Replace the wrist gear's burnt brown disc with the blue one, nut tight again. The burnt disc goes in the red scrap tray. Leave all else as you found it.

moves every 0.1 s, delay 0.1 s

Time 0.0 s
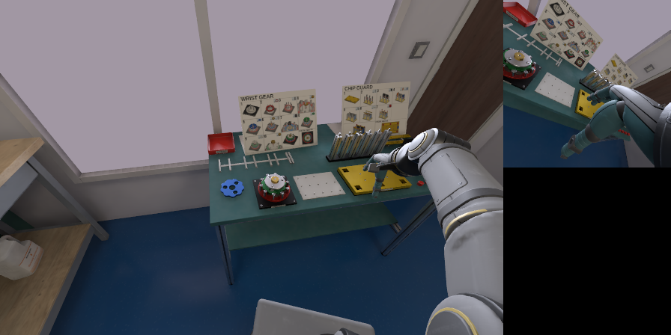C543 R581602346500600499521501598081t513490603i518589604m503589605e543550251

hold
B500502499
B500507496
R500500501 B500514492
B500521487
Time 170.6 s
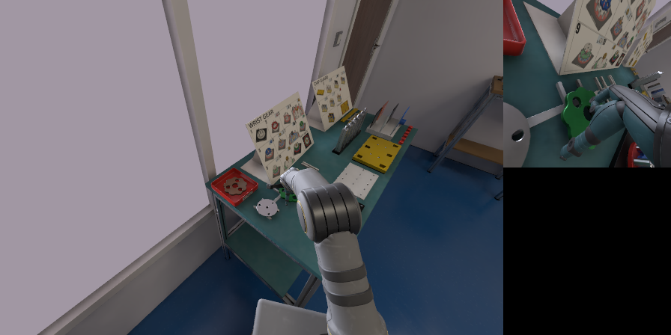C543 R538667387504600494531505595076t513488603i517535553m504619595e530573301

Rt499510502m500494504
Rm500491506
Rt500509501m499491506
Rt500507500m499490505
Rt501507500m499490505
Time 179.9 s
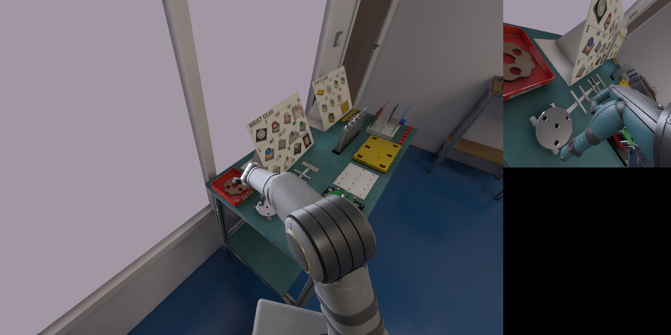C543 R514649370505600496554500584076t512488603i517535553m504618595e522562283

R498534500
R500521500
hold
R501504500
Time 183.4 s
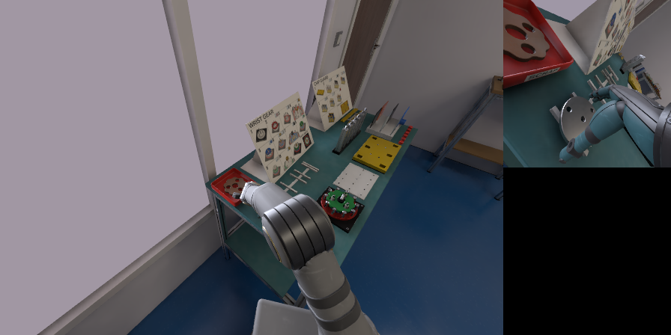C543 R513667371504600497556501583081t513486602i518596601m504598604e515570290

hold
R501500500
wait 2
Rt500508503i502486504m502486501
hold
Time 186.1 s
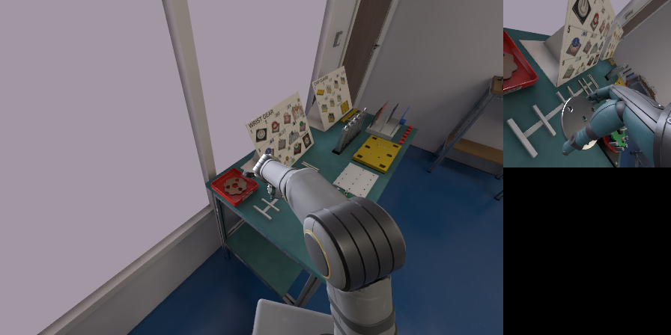C543 R525639371504600497554500584079t512494605i520584605m505585605e527558280

R576496502499496500500
R576499502500496500500
R576500501500496500500
R576500500500496499500
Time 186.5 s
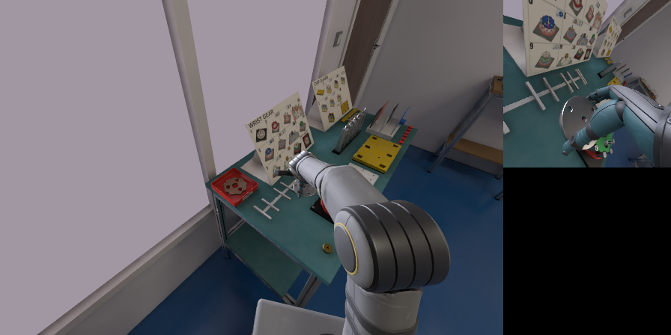C543 R548637371504600497550501587079t512494605i520584605m505585605e535556278

R576499500500496499500
R575498500501496500500
R572500500501496500500t501515502
R559510499
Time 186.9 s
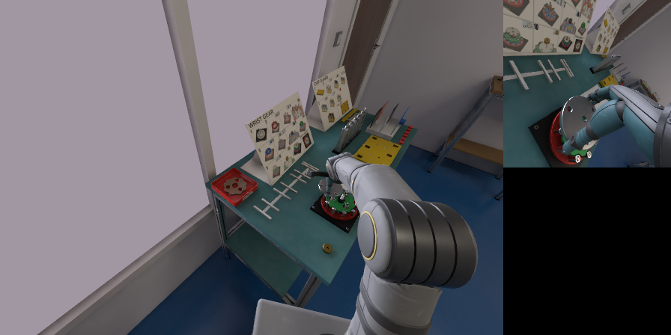C543 R572637371505600497546501589078t512494605i520584605m505585605e543556279

R543519500500497499500
R525524500
R512523501
R505516500
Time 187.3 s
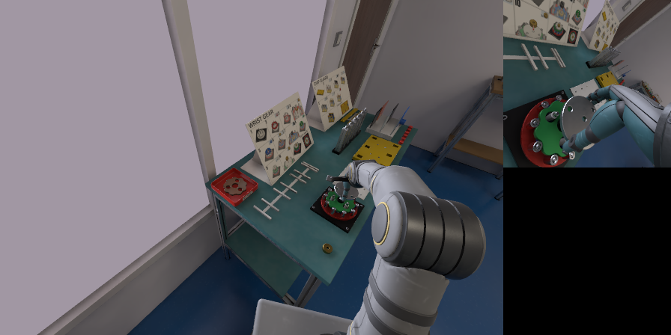C543 R585643371505600497543500590078t513494604i520584605m505585605e550558283

hold
hold
hold
hold
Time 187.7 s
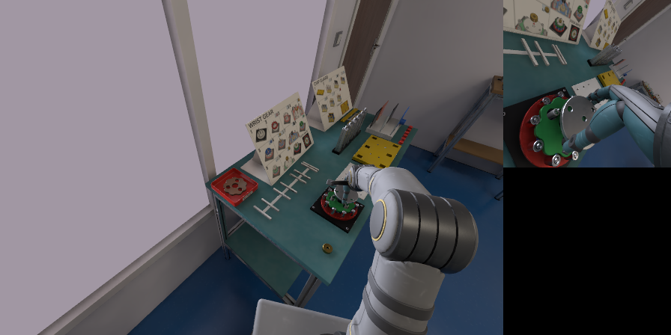C543 R586646371506600497543500590078t513494604i520584605m505585605e550559285

hold
R498499501
R497500502
R496502502
R497504502
R499505501
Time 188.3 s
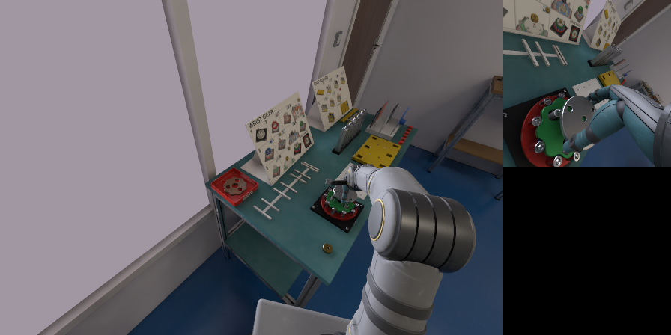C543 R585646372506600497543500590078t513494604i520584605m505585605e550559285

R500506500
R500506500
R500506500
R500506500
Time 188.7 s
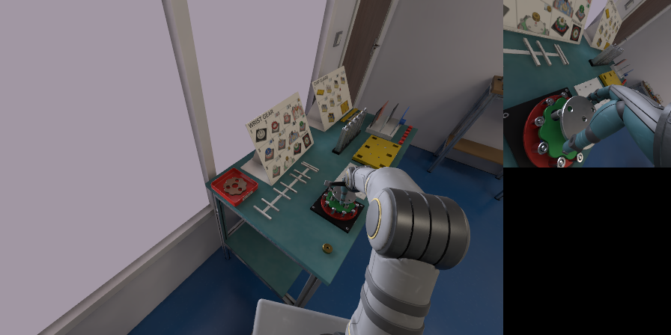C543 R585648372506600497543500590078t513494604i520584605m505585605e550560286

R500506500
R500506500
R500506500
R501507500
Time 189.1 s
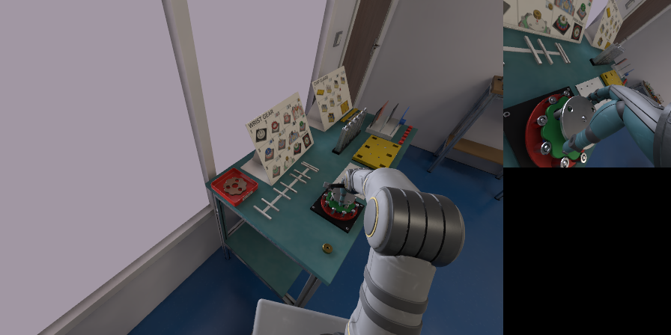C543 R584650372506600497543500590078t513494604i520584605m505585605e550560287

R501507500
R500507500
R500506500
hold
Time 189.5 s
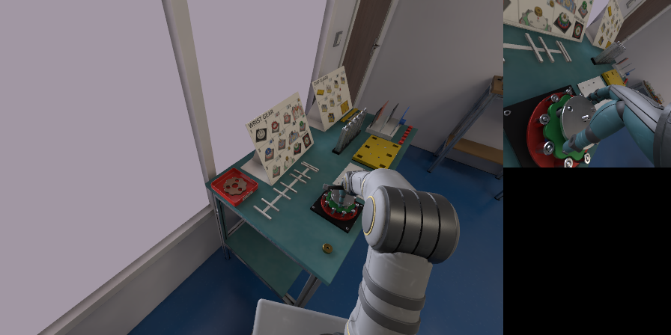C543 R585652372506600497543500590078t513494604i520584605m505585605e550561288

hold
hold
Rt500494498i500501500m500505499
Rt502491498i501507498m500508499
